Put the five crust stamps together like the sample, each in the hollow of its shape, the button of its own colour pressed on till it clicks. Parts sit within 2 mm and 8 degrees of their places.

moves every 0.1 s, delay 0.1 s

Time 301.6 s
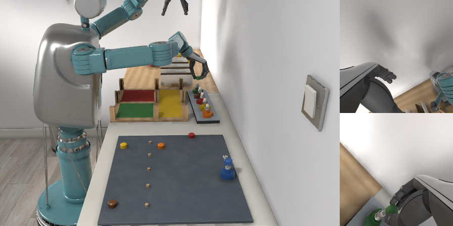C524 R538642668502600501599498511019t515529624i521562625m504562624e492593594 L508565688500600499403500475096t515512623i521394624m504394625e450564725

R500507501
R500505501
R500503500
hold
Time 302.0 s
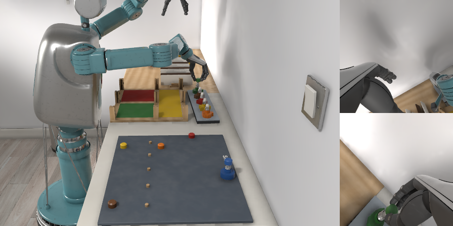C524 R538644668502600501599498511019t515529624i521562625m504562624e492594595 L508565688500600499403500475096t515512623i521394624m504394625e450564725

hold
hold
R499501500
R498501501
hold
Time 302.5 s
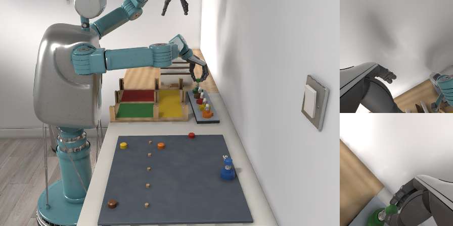C524 R538644668502600501599498511019t515529624i521562625m504562624e492594595 L508565688500600499403500475096t515512623i521394624m504394625e450564725

R499501501
hold
R500501500
hold
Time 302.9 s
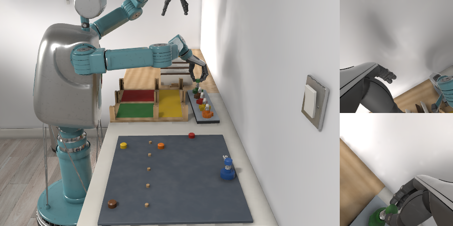C524 R537645668502600501599498511019t515529624i521562625m504562624e492594595 L508565688500600499403500475096t515512623i521394624m504394625e450564725

hold
R500501500501500500500
R500502500
R500502500
R500502501
R500502501
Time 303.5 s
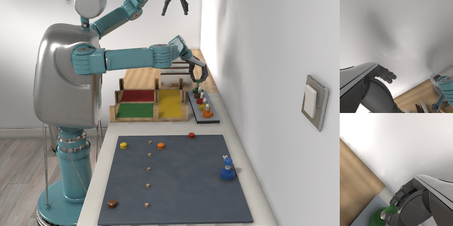C524 R537646668502600502599498511019t515529624i521562625m504562624e492595594 L508565688500600499403500475096t515512623i521394624m504394625e450564725

R500502500
R500502500
hold
R500501501
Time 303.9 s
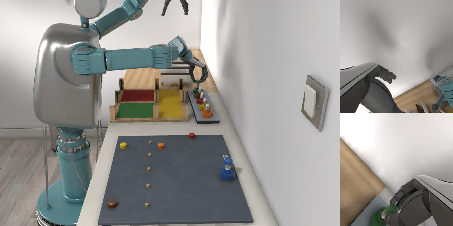C524 R537646669502600502599498511019t515529624i521562625m504562624e492595595 L508565688500600499403500475096t515512623i521394624m504394625e450564725

hold
hold
hold
R500501499t501512497i499492498m500497499
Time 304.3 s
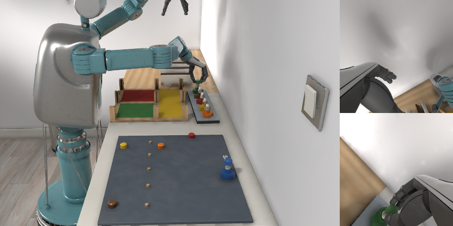C524 R537647669502600502599498511019t515529624i521562625m504562624e492595595 L508565688500600499403500475096t515512623i521394624m504394625e450564725

R501502499t501514497i499491498m500496499
R500503499t501514496
Rt501513496
R500502500t501510497i500492497
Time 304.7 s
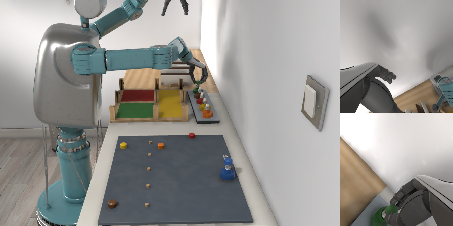C524 R537647669502600502599498511017t515530624i521562626m504562625e492596594 L508565688500600499403500475096t515512623i521394624m504394625e450564725

R500503500t501508498i500493498m500497499
R500503500t501507499i500494498
R500504499t501507499i499495499
Rm500498499
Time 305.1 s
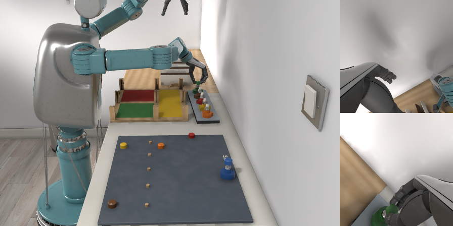C524 R538648669502600502599497511018t515529624i522562626m504561625e492596594 L507565688501600499403500475096t515512623i521394624m504394625e450564725

Rt501507498
Rt501506499i500496499
Rt500505499m500499500
hold
Rt501510497i499493498m500497499
Rt501517495i499489496m500495498
R500503500t502520493i499487495m501494497
R500504500t502520494i499486495m501493498
Rt502521493m501493498
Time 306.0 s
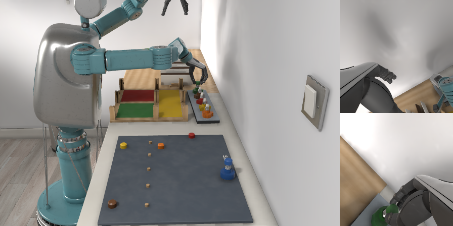C524 R538648669502600502599497511016t516530624i521561625m504561624e492597594 L507565688500600499403500475096t515512623i521394624m504394625e450564725

R500504499t502522493i499485495
R500505500m500493497
R500506500t501521493i499486495
R500507500t501520493
Rt501519494i499487496m501494498
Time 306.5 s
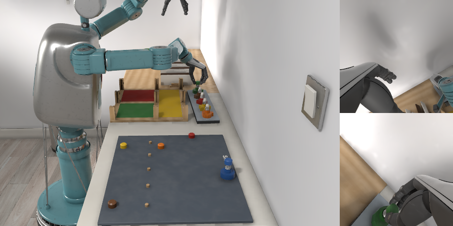C524 R538649669503600502599497511015t516530624i522560625m504560624e492597594 L507565688501600499403500475096t515512623i521394624m504394625e450564725

Ri499488496
R500506500500500501500t501518494
hold
Rt500513496i499491497m500496498
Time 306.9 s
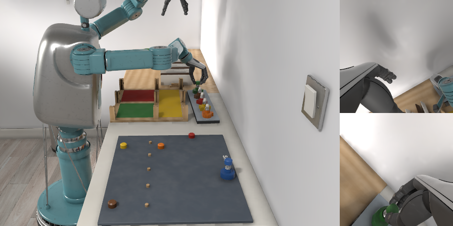C524 R538649669502600503599497511016t516530624i522560626m504561624e492597594 L507565688501600499403500475096t515512623i521394624m504394625e450564725

R500504499t500505499i499497499m500499499
R500502499t500501500i500499500m500499500
R500500500t500501500i500499500m500499500
R500498500i500499500m500499500
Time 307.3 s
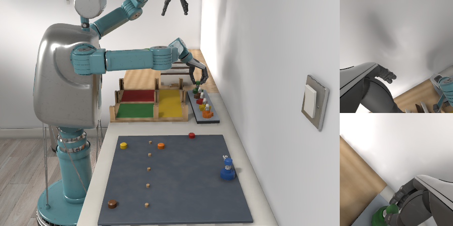C524 R538648669502600502599498511019t516528624i522562626m504561624e492597594 L508565688500600499403500475096t515512623i521394624m504394625e450564725

R500497500e500495500
R500496500
R499495500t500503500
R499495500t501504499i500498499
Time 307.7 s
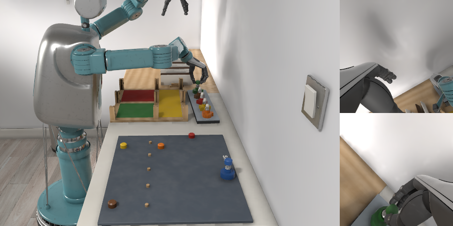C524 R538647669502600502599498511019t515527625i522562626m504561624e492595594 L508565688500600499403500475096t515512623i521394624m504394625e450564725

R500497500m500498500
R500498500t501505499i500497499
Rt500505499
Rm501498499
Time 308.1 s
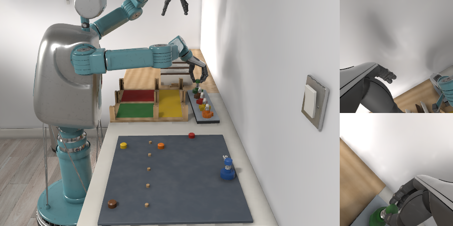C524 R537646668502600502599498511018t516528624i522562626m504561625e492595594 L508565688500600499403500475096t515512623i521394624m504394625e450564725

Rt500506499
Rm501497499
Rt500506498i499496499
Rt500507498
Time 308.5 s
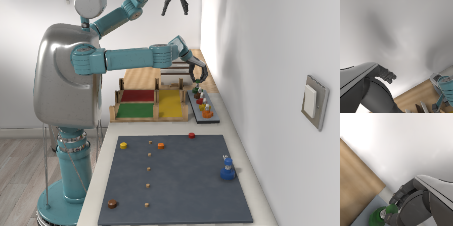C524 R537646668502600502599498511018t516528624i523562626m505561625e492595594 L508565688500600499403500475096t515512623i521394624m504394625e450564725

R500500501498500499500m500497498
R501501501497500499500
R501501502497500499500t500508498i499495499m499496498
R501502501498500500500
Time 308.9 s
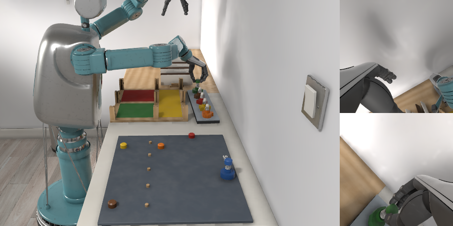C524 R538646669503600499599497511018t516528624i522561626m505561624e491594596 L508565688500600499403500475096t515512623i521394624m504394625e450564725

Rt500505499m499500500
R500502500499500500500t500508498i499494498
R500502500m501500500
R501502499t500506499i499495498
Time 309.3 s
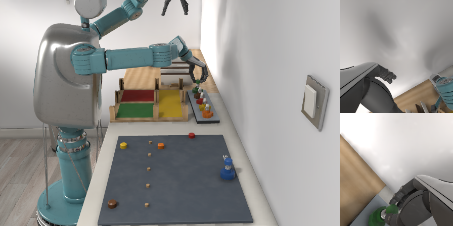C524 R538647669503600498599497511018t515529624i521561626m504562625e491595597 L508565688500600499403500475096t515512623i521394624m504394625e450564725

R501501499t501505499
hold
Rt501506499
Rt501507499
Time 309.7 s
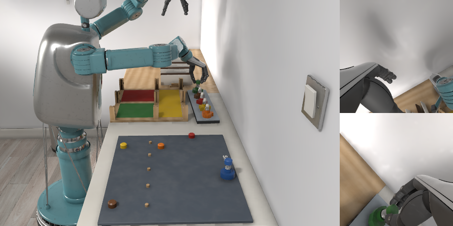C524 R538647669503600498599497511018t515528624i521561625m505562625e491595597 L508565688500600499403500475096t515512623i521394624m504394625e450564725

hold
R500499501
R500497501
R500496501t501506499i500496499
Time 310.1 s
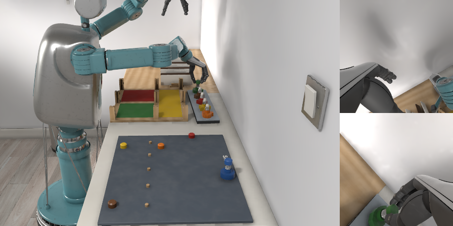C524 R538647669503600498599497511018t515528625i521561625m505562625e491595597 L508565688500600499403500475096t515512623i521394624m504394625e450564725

R500496500
R499496500t501505499
R499496499i500496499
Ri500497499
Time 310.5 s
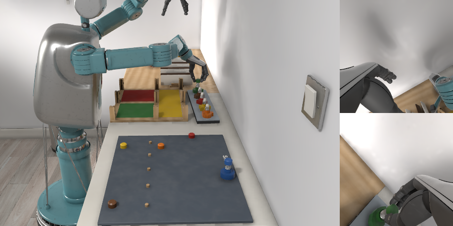C524 R538645669503600498599497511019t515528625i521561626m505562625e491594597 L508565688500600499403500475096t515512623i521394624m504394625e450564725

R500498500
hold
hold
hold
R500500500499500500500
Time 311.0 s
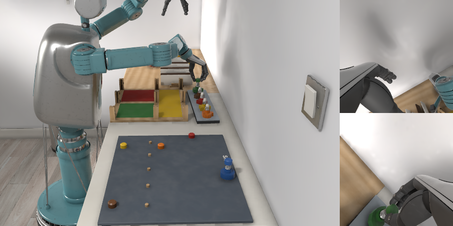C524 R538645669503600498599497511019t515528625i522561626m505562625e491594597 L508565688500600499403500475096t515512623i521394624m504394625e450564725

R500500501497500500500
R500500501497500500500
R499501501497500500500
hold
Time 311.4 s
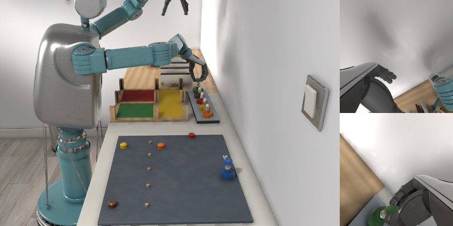C524 R538645669503600494599498511019t515528625i522561626m505562625e491593599 L508565688500600499403500475096t515512623i521394624m504394625e450564725

R500501500
R500502500
R500503500
hold
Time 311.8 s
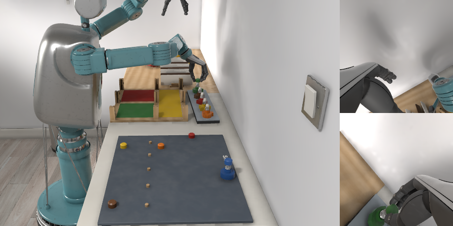C524 R538645669503600493599498511019t515528625i522561626m505562625e491594599 L508565688500600499403500475096t515512623i521394624m504394625e450564725

hold
hold
R500500499499500500500
hold
hold
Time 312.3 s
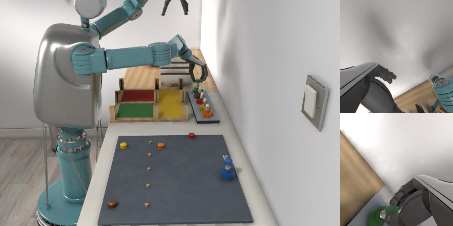C524 R538646669503600492599498511019t515528625i522561626m505562625e491594600 L508565688500600499403500475096t515512623i521394624m504394625e450564725

hold
R500501501
R500502501
R500503500
R500503499
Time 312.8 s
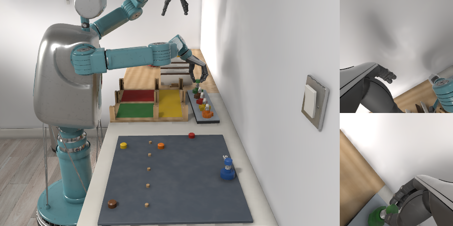C524 R538646669503600492599498511019t515528625i522561626m505562625e491594600 L508565688500600499403500475096t515512623i521394624m504394625e450564725

R500503499
R500503500
R499503500
R499503500
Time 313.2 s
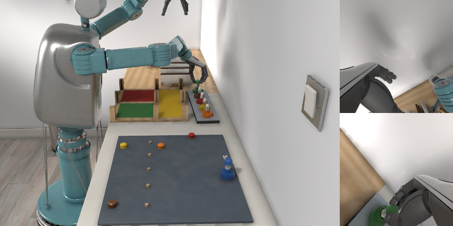C524 R538647669503600492599498511019t515528625i522561626m505562625e491595600 L508565688500600499403500475096t515512623i521394624m504394625e450564725

hold
R500502500
hold
hold
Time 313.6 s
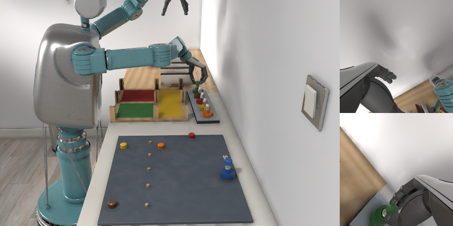C524 R537648669503600492599498511018t515528625i522561626m505562625e491595600 L508565688500600499403500475096t515512623i521394624m504394625e450564725

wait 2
Rt501503499i499498499
Rt500501500i500499500m500499500
Rt500499500i500501500m500501500
Rt500499500m500502500
Rt500498500i500502500m500503500
Rt500497500i500503500m500503500
Rt500495500i500507500m500506500
Rt500491500i500512500m500510500
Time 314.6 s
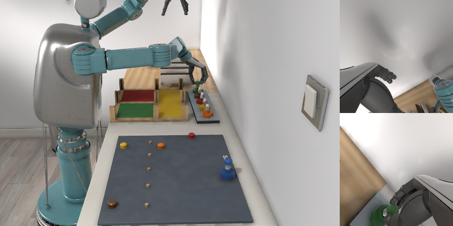C524 R537648669503600492599498511025t515525625i522565626m505566625e491595600 L508565688500600499403500475096t515512623i521394624m504394625e450564725

Rt500493500
hold
Rt500499500
hold
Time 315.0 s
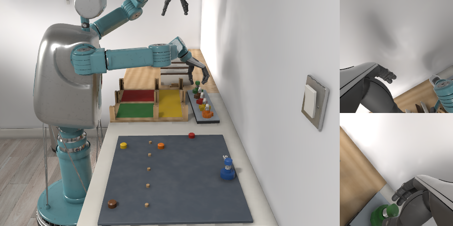C524 R537648669503600492599498511042t515518625i522576626m504575625e491595600 L508565688500600499403500475096t515512623i521394624m504394625e450564725

Ri499500500
R501498500
R501496500
R500492500
R500488501
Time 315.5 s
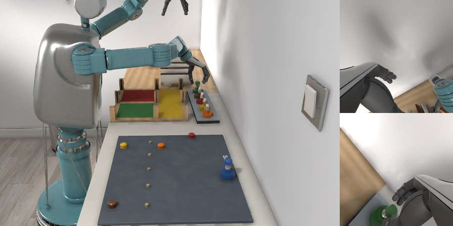C524 R537647669503600492599498511042t515518625i521576626m504575625e491595600 L508565688500600499403500475096t515512623i521394624m504394625e450564725

R500486500e499489501
R500487500
R500490500
R501494499
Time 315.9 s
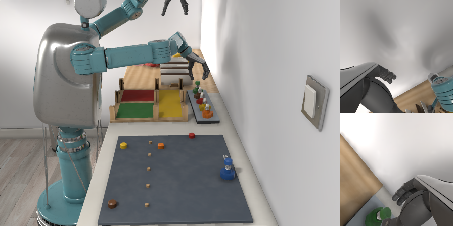C524 R537642669503600492599498511042t515518625i521576626m504575625e490591600 L507565688501600499403500475096t515512623i521394624m504394625e450564725

hold
R500498500
hold
hold
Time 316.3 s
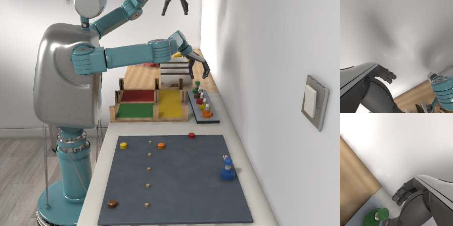C524 R538641669503600492599498511042t515518625i521576626m504575625e490591600 L508565688500600499403500475096t515512623i521394624m504394625e450564725

hold
R499499497
R498498493500501500500
R496495487500502500500
R495493482500503500500
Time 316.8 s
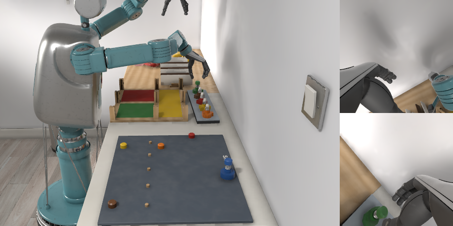C524 R537640666503600492600498510042t515518625i521576626m504575625e491590597 L508565688500600499403500475096t515512623i521394624m504394625e450564725

R493493473500503500500
R492494464500503500500
R492497456501504500500
R492499451501505500500e499497452
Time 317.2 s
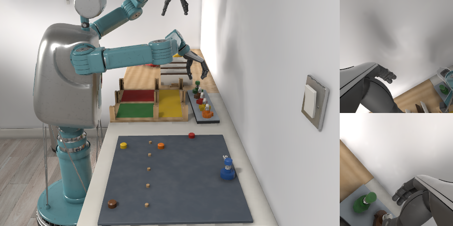C524 R534637652503600493600497505042t515518625i521576626m504575625e492589582 L508565688500600499403500475096t515512623i521394624m504394625e450564725

R492501446501505501500
R491502443501504501500
R490503443501504501500e488501446
R490502444501504501500
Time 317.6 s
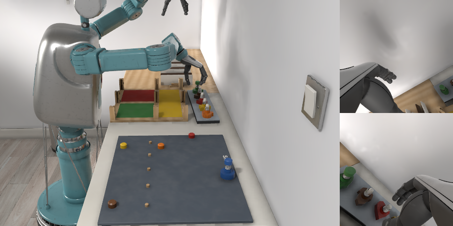C524 R530638629503600495600497499042t515518625i521576626m504575625e489589560 L508565688501600499403500475096t515512623i521394624m504394625e450564725

R491500446501505501500
R492499447501505500500
R491500446500505500500e473501455
R491501446500504500500
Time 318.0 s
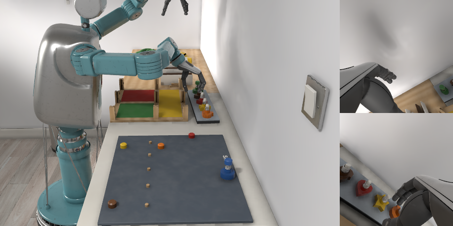C524 R526638607503600497600497492042t515518625i521576626m504575625e479590540 L508565688500600499403500475096t515512623i521394624m504394625e450564725

R491500447501504501500
R491502446501505501500
R492501445501505500500
R492501444501504500500
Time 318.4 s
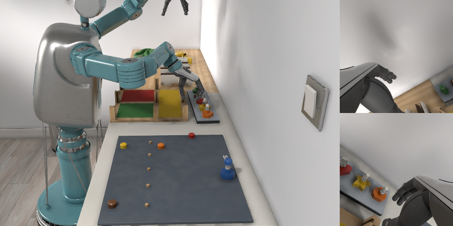C524 R522638584502600498599497485042t515518625i521576626m504575625e464593523 L508565688500600499403500475096t515512623i521394624m504394625e450564725

R493499444501504500500
R493498443501505500500
R492499443501505500500
R491499443501504500500
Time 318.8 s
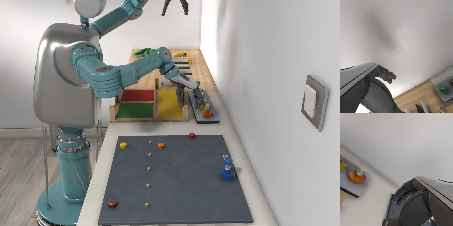C524 R519638561503600500598497479042t515518625i521576626m504575625e444596512 L508565688500600499403500475096t515512623i521394624m504394625e450564725

R486500446500504500500e454509486
R480502449500505500500
R475503451500505500500e452513492
R473502450500505500500
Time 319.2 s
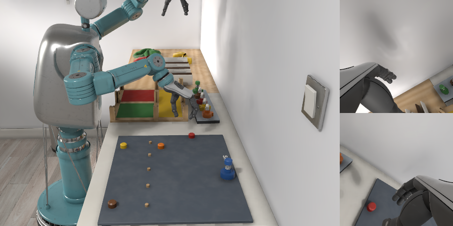C524 R511638539503600500596497473042t515518625i521576626m504575625e424600507 L508565688500600499403500475096t515512623i521394624m504394625e450564725

R472500452500505500500
R472499453500505501500
R473498454499505501500
R472499454499505500500e463508506
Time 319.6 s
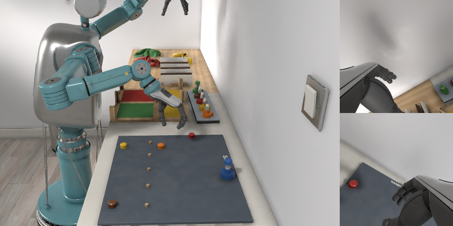C524 R500638519502600500594498466042t515518625i521576626m504575625e406603507 L508565688500600499403500475096t515512623i521394624m504394625e450564725

R473500453500505500500
R474501452500505500500
R474501451500505501500e477505508
R475499451500505500500
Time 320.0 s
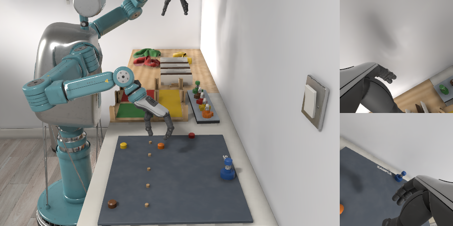C524 R488638499503600500591498460042t515518625i521576626m504575625e394605511 L508565688501600499403500475096t515512623i521394624m504394625e450564725

R473499452500505500500
R472499454499505500500e485503506
R472501456499505500500
R474502458500505500500
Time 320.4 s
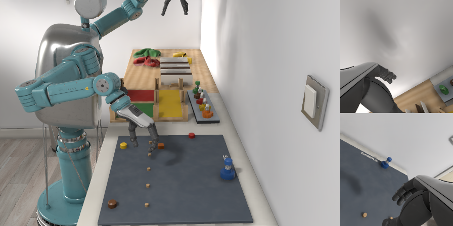C524 R477638480503600500588498453042t515518625i521576626m504575625e387607513 L507565688501600499403500475096t515512623i521394624m504394625e450564725

R475501459500504500500
R476500460499504500500
R478499462499504500500e502502499
R480500465499504501500
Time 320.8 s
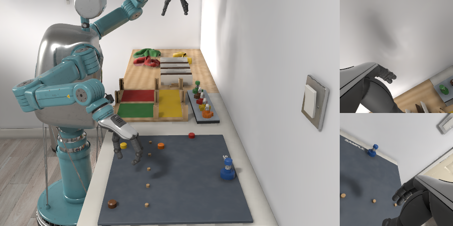C524 R467638463503600500586497448042t515518625i521576626m504575625e386607514 L508565688500600499403500475096t515512623i521394624m504394625e450564725

R484505470500503501500
R487510474500502500500
R491515477499502500500
R494518480
